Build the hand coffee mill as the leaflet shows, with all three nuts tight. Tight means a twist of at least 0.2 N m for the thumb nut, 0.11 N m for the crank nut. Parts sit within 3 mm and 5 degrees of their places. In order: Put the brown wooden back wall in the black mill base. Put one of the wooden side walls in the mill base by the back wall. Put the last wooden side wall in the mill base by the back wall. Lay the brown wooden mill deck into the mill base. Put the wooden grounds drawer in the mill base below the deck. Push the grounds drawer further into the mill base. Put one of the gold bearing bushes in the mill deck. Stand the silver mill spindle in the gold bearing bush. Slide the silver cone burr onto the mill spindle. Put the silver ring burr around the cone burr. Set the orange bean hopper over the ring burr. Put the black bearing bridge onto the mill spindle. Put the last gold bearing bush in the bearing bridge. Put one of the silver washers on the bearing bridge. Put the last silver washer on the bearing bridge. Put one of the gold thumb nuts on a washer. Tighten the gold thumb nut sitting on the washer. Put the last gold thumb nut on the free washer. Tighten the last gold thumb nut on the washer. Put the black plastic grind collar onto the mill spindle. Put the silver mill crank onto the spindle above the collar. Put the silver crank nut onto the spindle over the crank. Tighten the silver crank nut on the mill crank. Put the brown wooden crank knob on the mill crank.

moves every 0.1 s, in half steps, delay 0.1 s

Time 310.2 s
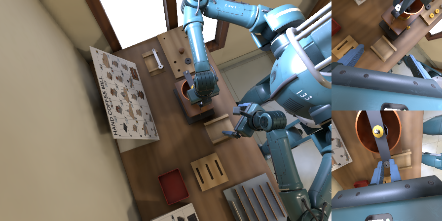C572 R513763342500600503593499537016e507706415 L539755321459587527555500584110e579712232

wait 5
R500502500
R500504500
R500506500
hold
R500504500
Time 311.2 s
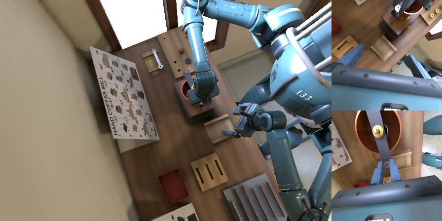C572 R513764342500600503593499537016e507706415 L539755321459587527555500584110e579712232

R501504502
R501504502
R500506500
R500508500
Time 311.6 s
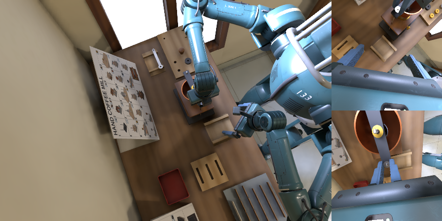C572 R513764342500600503593499537016e506706415 L539755321459587527555500584110e579712232

R500506500
R500506500
R500506500
R500506500
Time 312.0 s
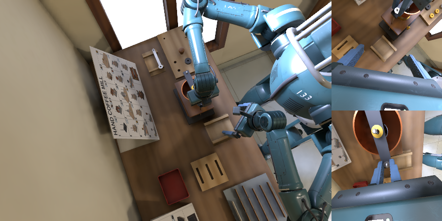C572 R513766342500600503593499537016e506707415 L539755321459587527555500584110e579712232

R498506501
hold
R500502500
hold
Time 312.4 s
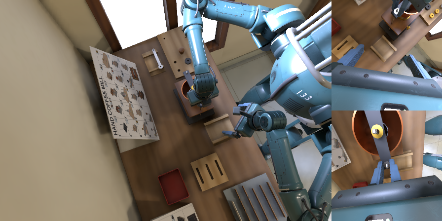C572 R512767342500600503593499537016e506708415 L539755321459587527555500584110e579712232

hold
R500502500500500500508
hold
hold
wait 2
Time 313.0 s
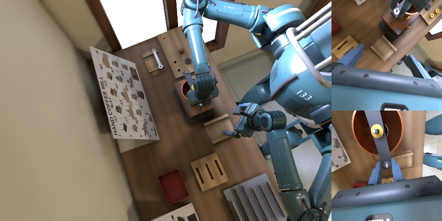C572 R512767342500600503593499537024e506708415 L539755321459587527555500584110e579712232

hold
R501498502
R501490502
R500482500e504484502
R500474500
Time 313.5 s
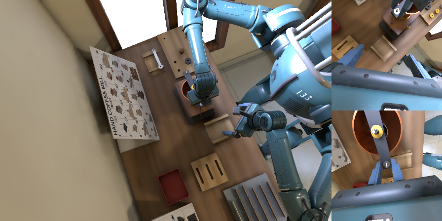C572 R513765342500600503593498537024e506707415 L539756321459587527555500584110e579712232

R505468509
R509464520
R512466537
R513470550
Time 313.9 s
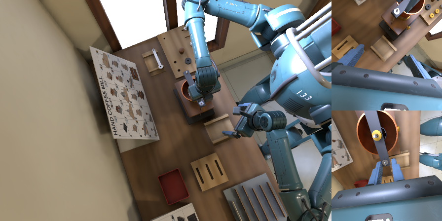C572 R514758345500600503593499537024e508704418 L539755321459587527555500584110e579712232

R507476565
R502484577
R501492582
R497502583503500501500
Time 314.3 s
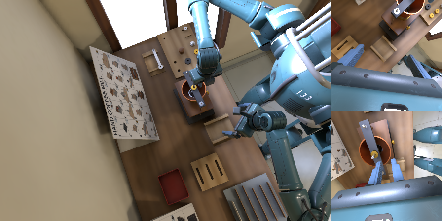C572 R515754360500600503593499537024e512704432 L539755321459587527555500584110e579712232

R489510582505500501500
R484514581507500500500e538518563
R482518582508500502500
R482518582508500502500
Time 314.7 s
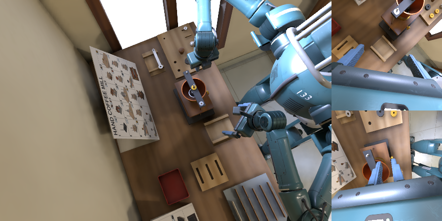C572 R513756378499600506593499537024e520708448 L539755321459587527555500584110e579712232

R481518584508500502500
R479516584506500503500
R479518584506500503500
R480520583505500501500
